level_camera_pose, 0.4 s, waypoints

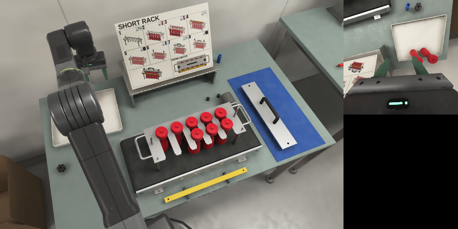R -292 805 633, 1 100 -1, -98 1 -21, 64. Base. Camera 1082, 1 87 50, 100 -1 0
R427701408501600499402501479064 B500500500

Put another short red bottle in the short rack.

R410710418500600500406500466064
